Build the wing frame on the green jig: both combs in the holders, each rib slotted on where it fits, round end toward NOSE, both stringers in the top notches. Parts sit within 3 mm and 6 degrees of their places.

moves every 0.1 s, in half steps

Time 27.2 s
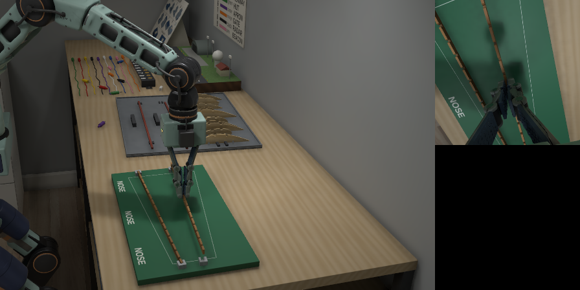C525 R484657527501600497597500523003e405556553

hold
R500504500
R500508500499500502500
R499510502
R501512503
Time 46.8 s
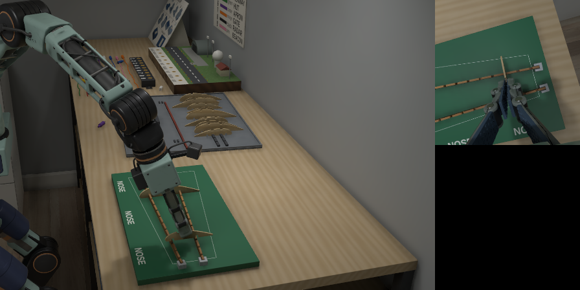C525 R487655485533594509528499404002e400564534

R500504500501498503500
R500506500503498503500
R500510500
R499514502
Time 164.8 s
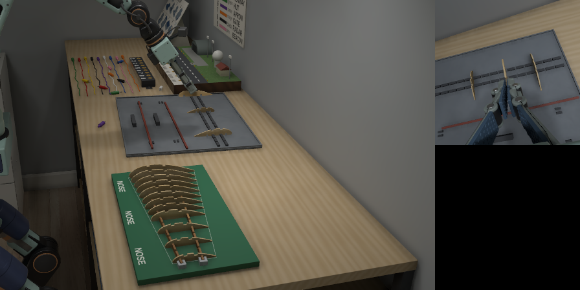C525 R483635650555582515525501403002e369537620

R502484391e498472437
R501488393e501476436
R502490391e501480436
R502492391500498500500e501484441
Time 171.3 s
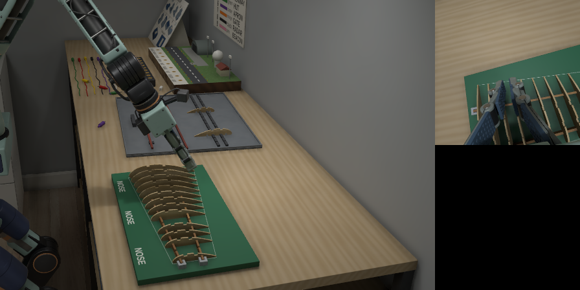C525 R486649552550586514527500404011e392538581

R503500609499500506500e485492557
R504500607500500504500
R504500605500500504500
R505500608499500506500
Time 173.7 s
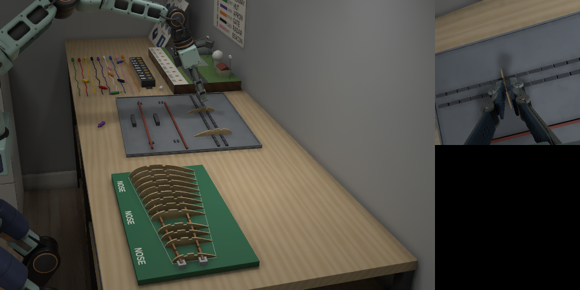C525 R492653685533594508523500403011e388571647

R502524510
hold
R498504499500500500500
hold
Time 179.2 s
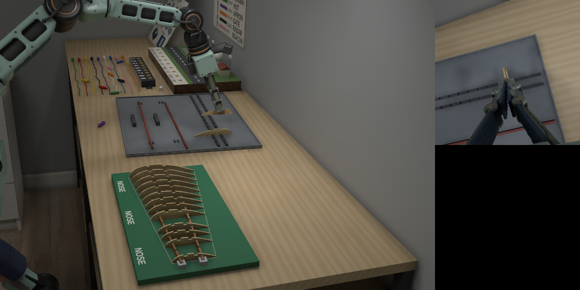C525 R505644637533594509524501403002e402568595

hold
hold
hold
hold
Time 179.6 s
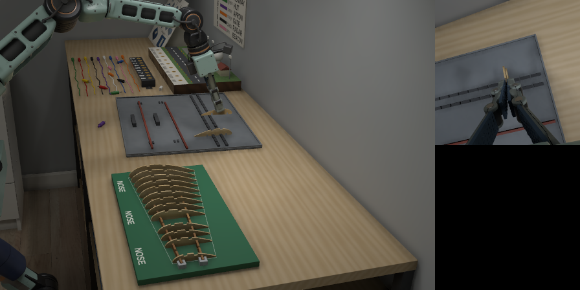C525 R505644637533594509524501403002e402568595

R500500487502504501500
R496498470503508503500
R495496449504516506500
R494496431506524507500
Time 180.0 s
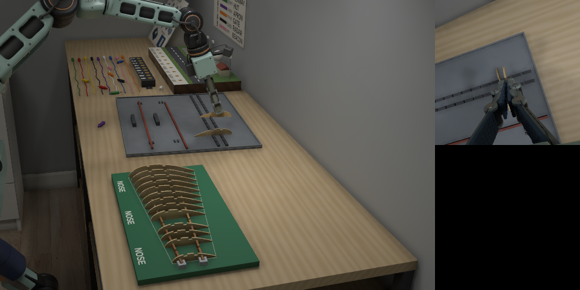C525 R505643631532594509517503402002e401565593

R493498411508534510500
R492496397509542513500
R492496393510550518500
R488498396510554518500e507486479
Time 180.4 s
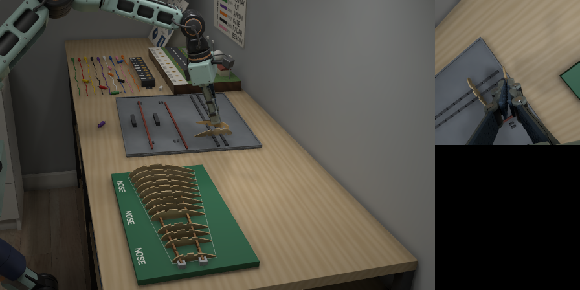C525 R503643607524597507481512403002e401558587

R490500392508558517500e509492484
R490498397508562517500
R491498399505562518500
R491502399505564518500
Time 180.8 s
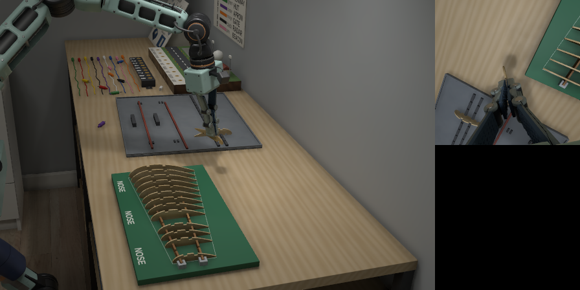C525 R500643584514599504438512423002e403556583

R491502404503564517500
R491502404501564516500
R492502408500564515500
R493502411498562514500e534522489
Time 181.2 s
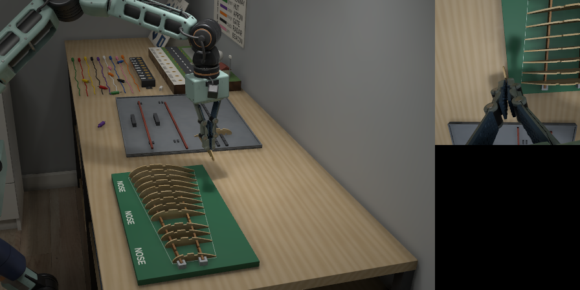C525 R498643564504600501408504462002e409557578

R492502408495564515500
R493504409493564515500
R492504406492564512500
R491504405492564512500
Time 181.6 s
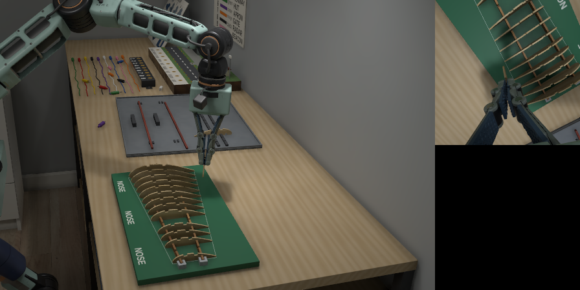C525 R497644546495600498400495503002e417562574

R491504405491564511500
R492506402488564512500
R493506400486564511500e547540464
R491506395484564510500e548542458
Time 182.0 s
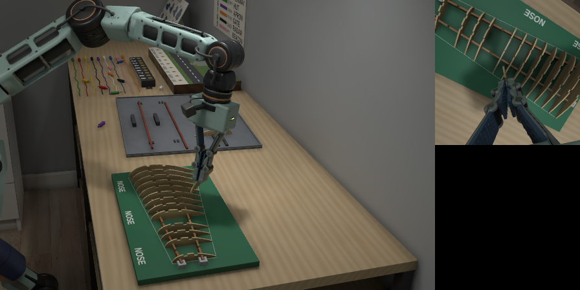C525 R495645522483598494417489555002e427569567

R489506394484562510500e545540450
R490506392482558510500e544538443
R491508390481554507500e542538438
R492510393484550506500e534538434
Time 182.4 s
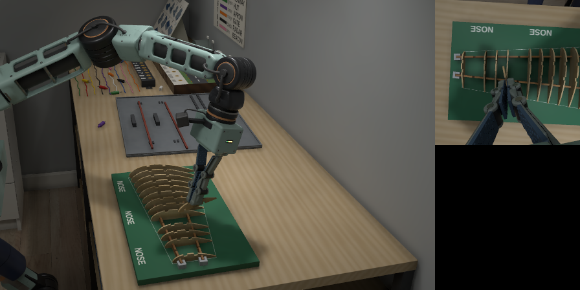C525 R493646502474596492444492583002e436577554

R491512399485542504500
R493518411487534505500
R493526433490524502500
R496534452493514501500
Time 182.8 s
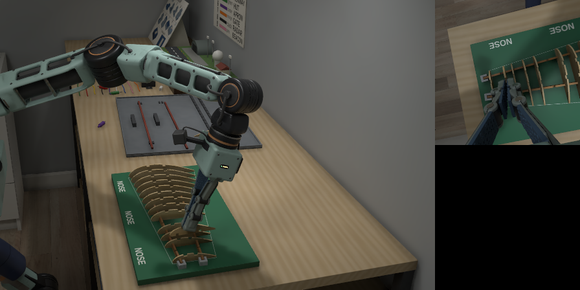C525 R491651482468594491470499595002e442585541

R496532474496506500500
R500526491
hold
R500504500
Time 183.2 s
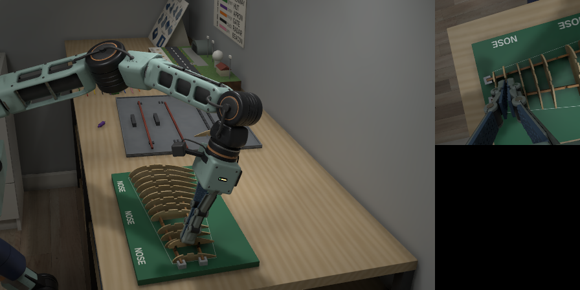C525 R491655479468594490471500596002e443587539

hold
hold
R503504503
R503508503
R501512503
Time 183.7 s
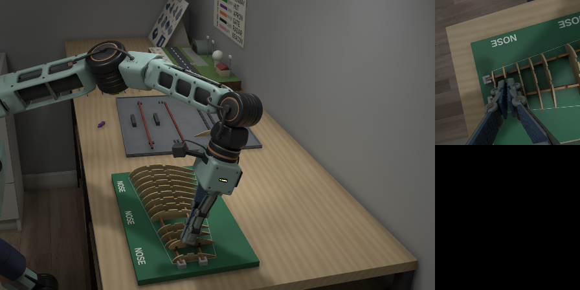C525 R491656480468594490471500596002e443588540

R500512500
R500514500
R500512500
R500510500
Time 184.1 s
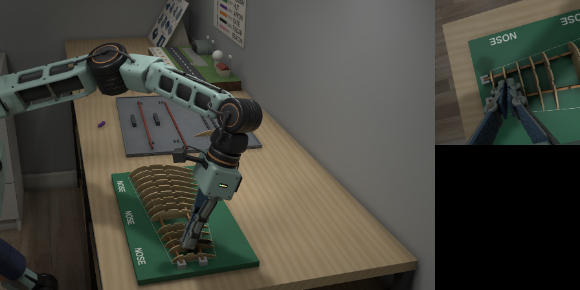C525 R491659480468594490471500596002e443589540

R502506501
R500504500
hold
R500500500501502498500
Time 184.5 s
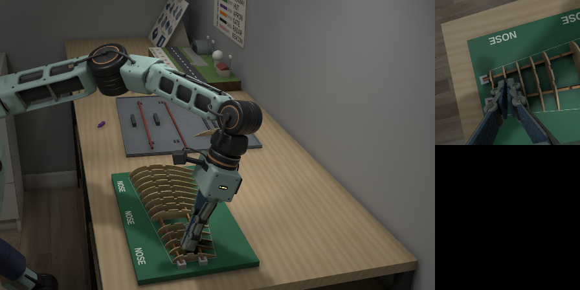C525 R491660480468594490471500596002e443589540

hold
R502502501500500500514
R502502501500500500505
hold
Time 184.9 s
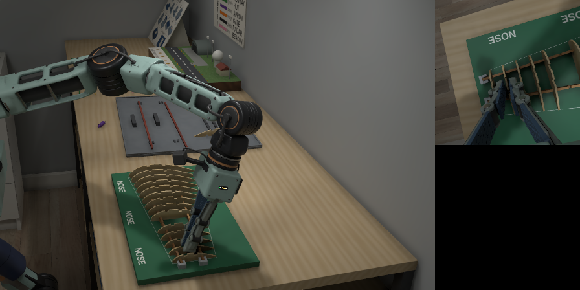C525 R491660480468594490472500596011e443589540

hold
R498496499
R500486500
R501472503500498500500
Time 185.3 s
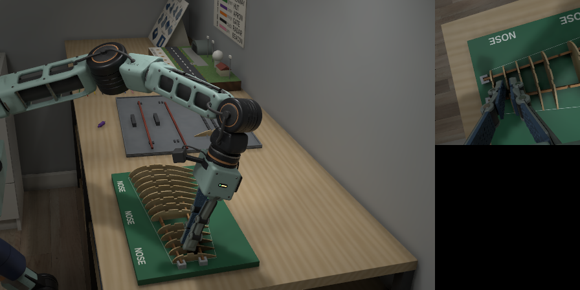C525 R491658480469594490472500596011e443589540

R501458518504488500500
R502452538509476500500e488474525
R506462564513458500500
R506480578518446499500
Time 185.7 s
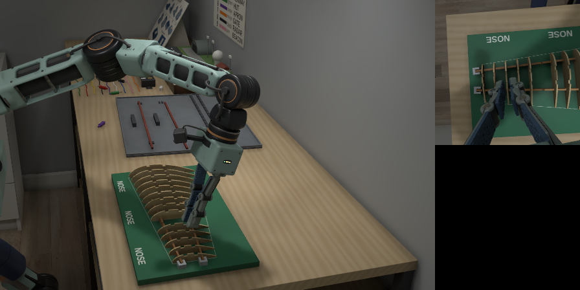C525 R492650490472595491450493586011e440583545

R505488579521440498500
R504494572521436498500
R506498569519436498500
R506498564516436499500
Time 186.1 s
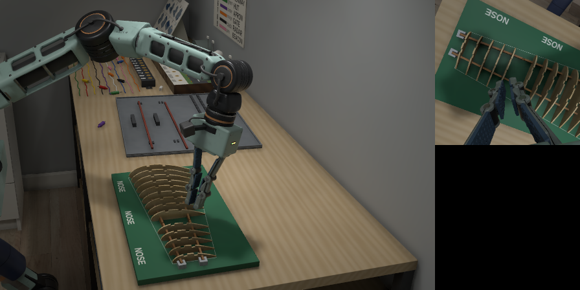C525 R493648504477597492419485557011e435575555

R505496562516436499500e477476531
R505496562517434497500e476474529
R506498560517434497500
R505498557515434496500
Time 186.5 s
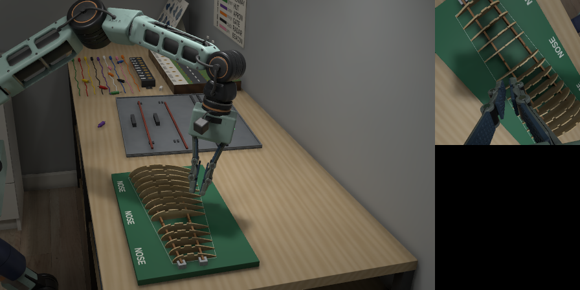C525 R494648519483598494402483504011e429569562

R504498553512436497500
R504496554512434497500
R504496553511436496500
R504498553511434494500e474476512
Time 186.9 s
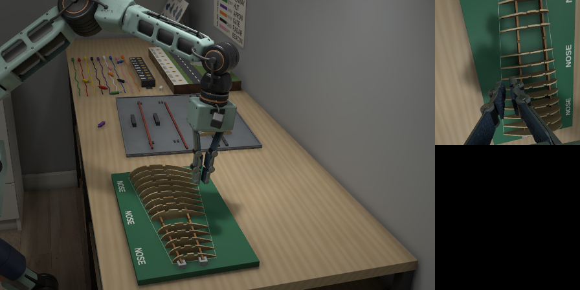C525 R495647530489599495412488455011e423562564

R503498550509432495500e476478513
R504498548509434495500e477478507
R504498548507434494500
R502500547507434494500
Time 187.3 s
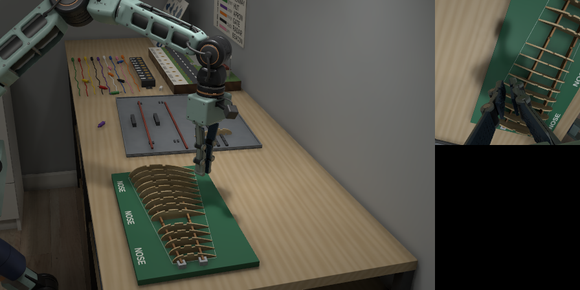C525 R496647541495600496444494417011e418557566

R503498550505434494500
R505498546505434494500
R504498548503432493500
R503498546501434494500e482486505
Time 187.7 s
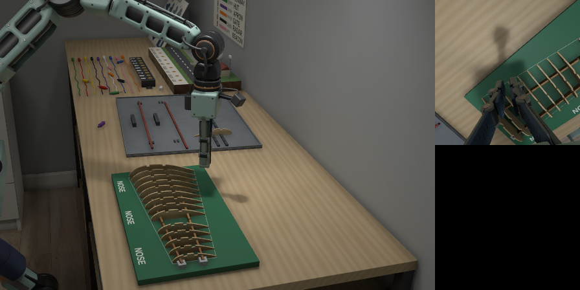C525 R497647551501600498491498400011e413553566

R503498550501434494500e482488505
R504500548501432494500e484486501
R503500546500432491500e484484497
R505500546500434491500e484486497
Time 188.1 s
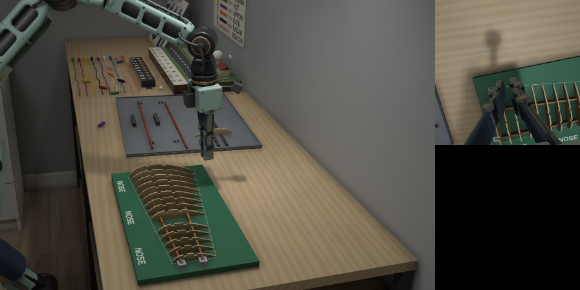C525 R498647561507600500540497408011e410550566

R504500548497434492500
R504498548495434491500
R502498547495434491500
R502500547493434490500
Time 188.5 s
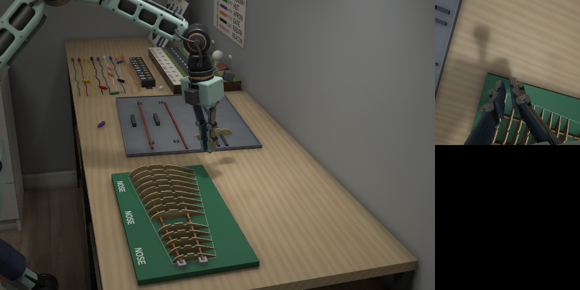C525 R499646572513599501579490439011e407548566

R504500548493434490500
R504500548493434490500
R505500546492434490500
R504500548490434489500
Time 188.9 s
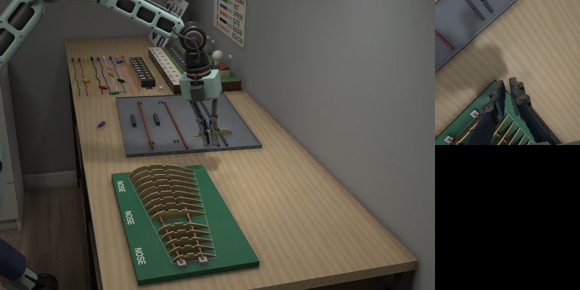C525 R500647581519598503596482479011e406546565

R503500552490436489500e492498507
R503500550489436491500
R503500552487436490500
R506500553486436487500
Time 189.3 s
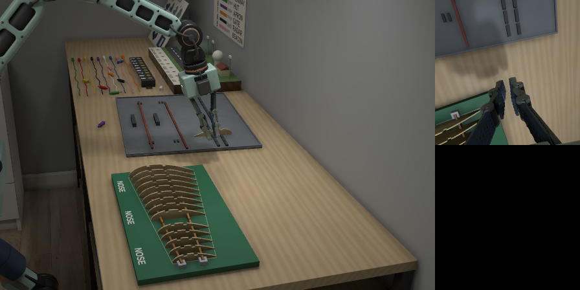C525 R501647593525597505590475534011e405546567

R504500554486436487500
R505500555485436489500
R505500555483438488500
R506502558482438487500
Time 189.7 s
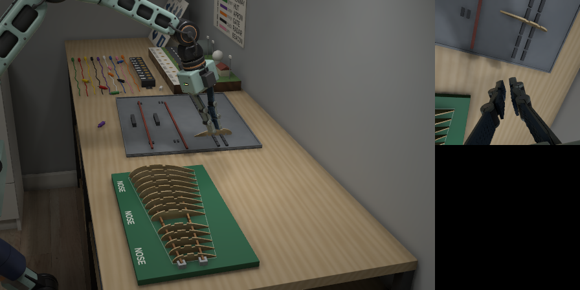C525 R502647606531595506561475575011e405547568

R504502563482438487500
R506502564482438487500e502514521
R504502568480438486500
R504502572480438486500
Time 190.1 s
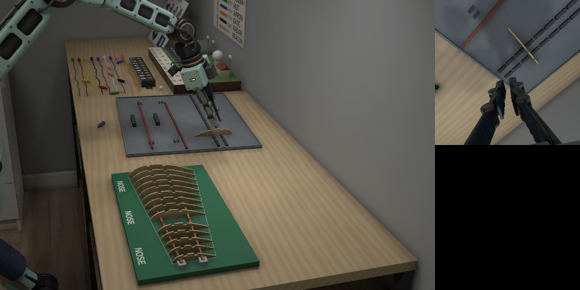C525 R503647620537593508518485597011e406550572

R506508573480442486500
R506514573482448487500
R503526565484458491500
R502532547490472493500
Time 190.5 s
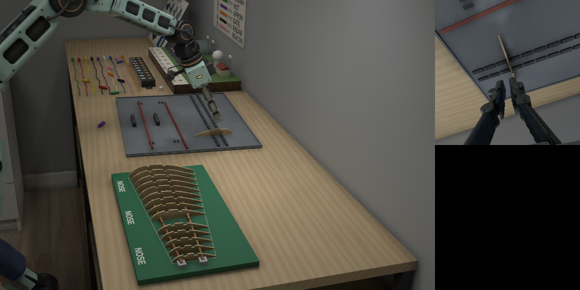C525 R504651635541591509482498598011e409557578

R502532525495486496500
R502524510499494497500
R501512503
hold
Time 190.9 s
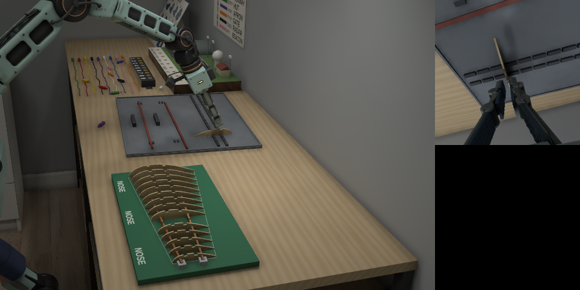C525 R504655637542590510477500597011e410560580

hold
hold
R500508500
R500516500
R500522500
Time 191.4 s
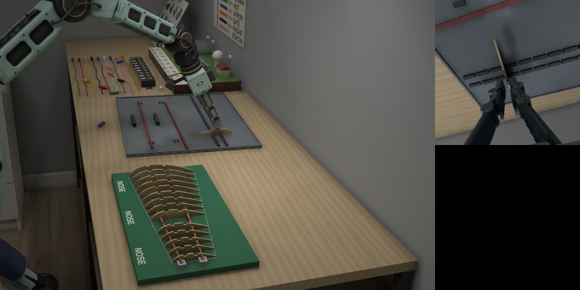C525 R504657637542590510478500597011e410560581

R500522500
R500520500
R500514500
R500506500
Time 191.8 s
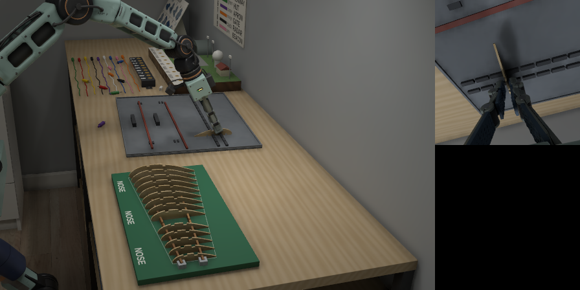C525 R504661637542590510478500597011e411562582

R500502500
hold
hold
R500500500500500500489
hold
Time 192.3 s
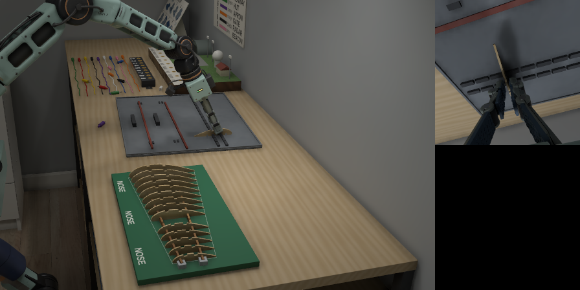C525 R504661637542590510478500597010e411562582

hold
hold
hold
hold
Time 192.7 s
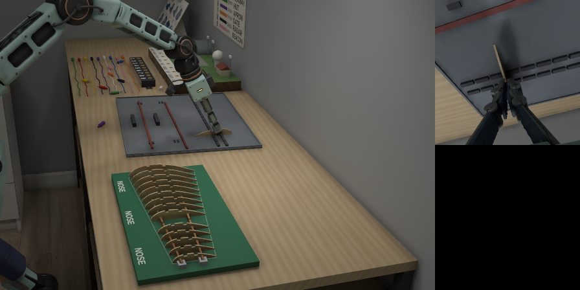C525 R504661637542590510478500597002e411562582

R500492500
R500478500
R498460490500504500500
R496444474503508503500
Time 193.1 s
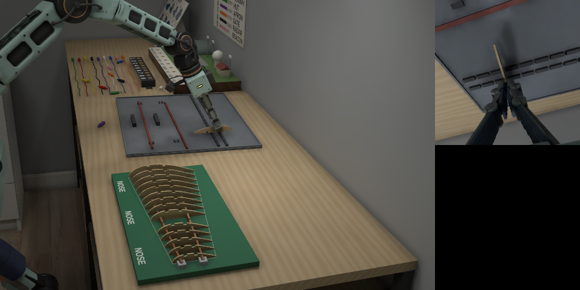C525 R504657636542590510479500598002e410560580

R492436450507518508500e484458468
R489432427509530513500
R485438412512540517500
R484446405513550519500
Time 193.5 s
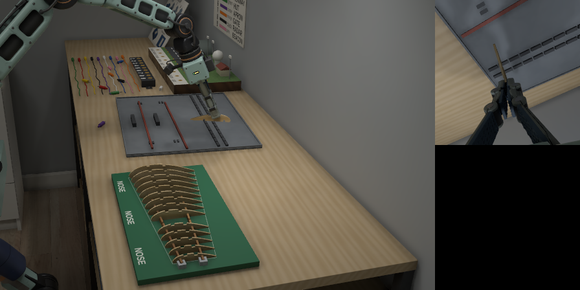C525 R502643622537593508499491600002e406550572

R484452400513556524500
R485458403513560524500
R487464404512564523500
R484468409509566524500
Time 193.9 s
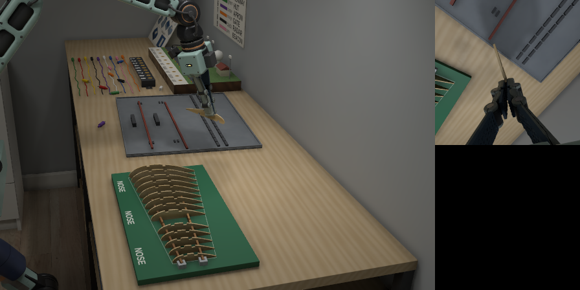C525 R498633601525597505544484589002e404544562

R486474415507566523500
R488480415505566522500
R487484417503566521500
R487488419500566520500e513506495
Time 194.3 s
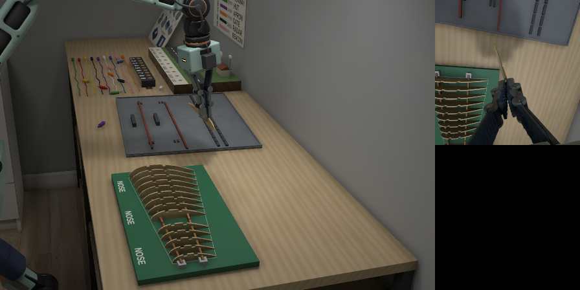C525 R495628583510599502583491556002e405543558

R486492421497566521500e516510499
R487494423495566520500
R490498421492566516500
R488504420491564516500
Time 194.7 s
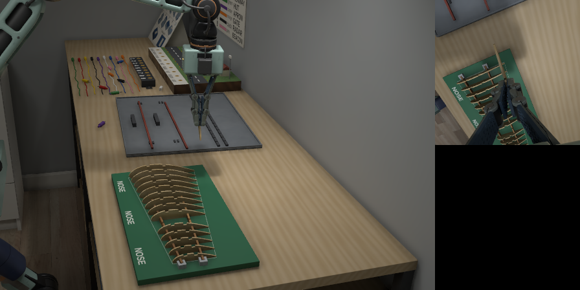C525 R492627565496600497600504508002e409545556

R486508421490564517500
R487512419488566517500
R486516415484566515500
R485518414482564516500
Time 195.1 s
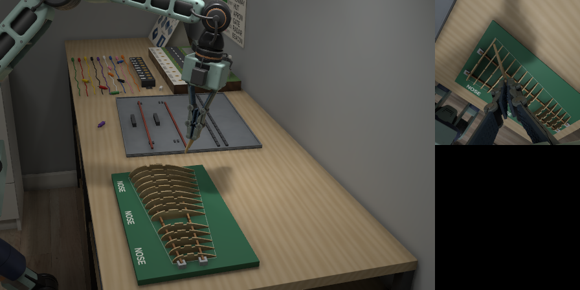C525 R489629547482598494590514460002e414548554

R485524412480562515500
R486532406478564514500e539536492
R484538400476562513500e540540490
R484542400475556511500e539540483
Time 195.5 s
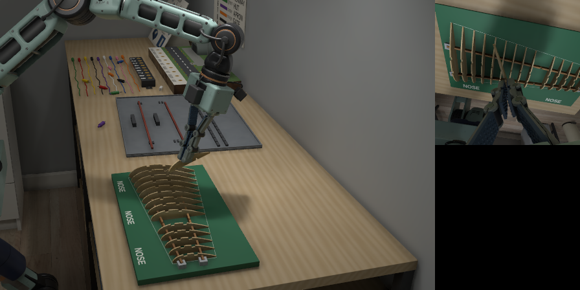C525 R486636527468594491560513421002e423556551

R485548403476548509500e538540480
R485554414480540506500e535538481
R489556433485528504500e529534485
R493554453490516502500
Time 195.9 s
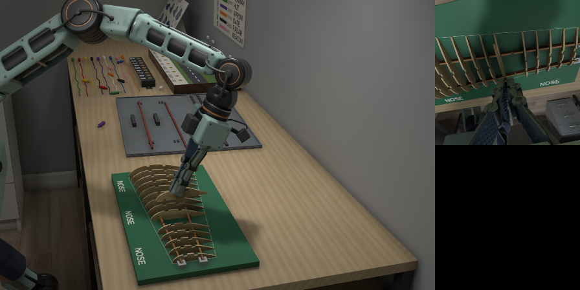C525 R483647509460591489532503405002e430564547

R495546472495508502500
R497534488497504501500
R499522497
hold
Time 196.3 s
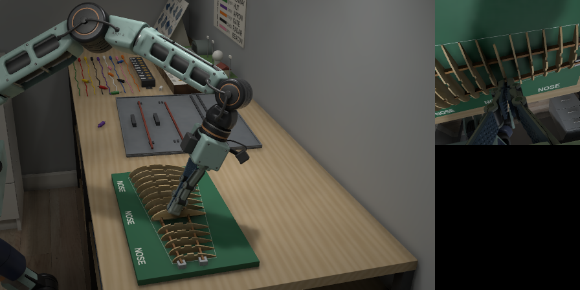C525 R482655505458590488528500404002e433568546

hold
hold
hold
R504504502
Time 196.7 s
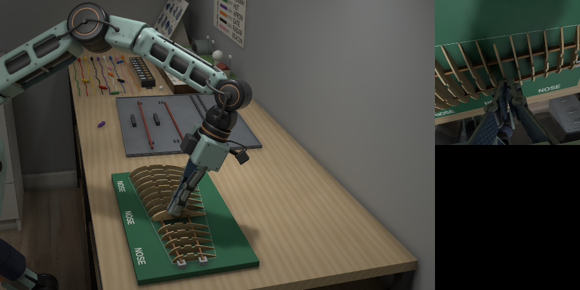C525 R482655505459590488528500404002e433568546

R505508503501502498500
R504512502
R500512500
R500512500
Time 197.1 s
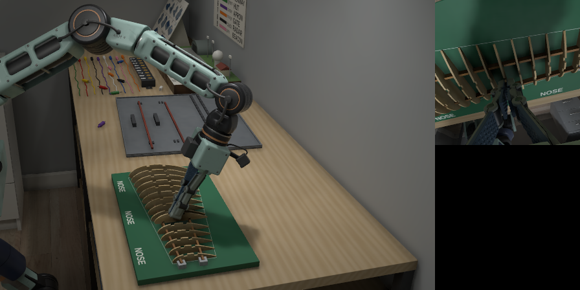C525 R483658505459591489527501404002e434569546

R500512500
R501510498
R500508500
R500504500
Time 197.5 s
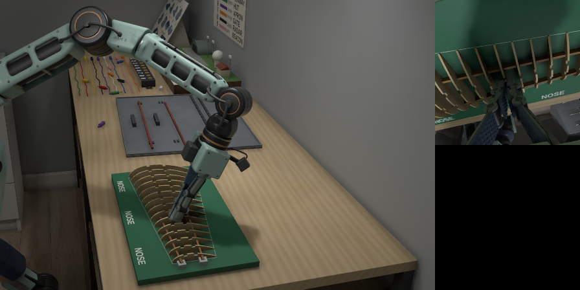C525 R483660505459591489527501404002e434570546

hold
hold
R500500500500500500514
R500500500500500500508
hold
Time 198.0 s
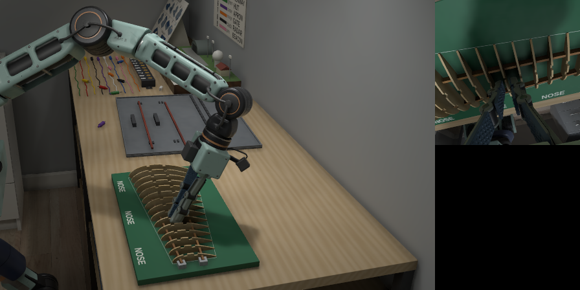C525 R483660505459591489527501404014e434570546

hold
R500494500
R500480500
R498464508
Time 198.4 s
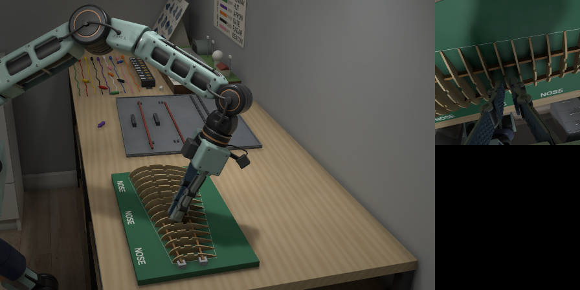C525 R483657506459591489527500404014e434569546

R494450522499504497500
R487454547499508497500
R481464575499514497500e467468542
R476480595498520495500
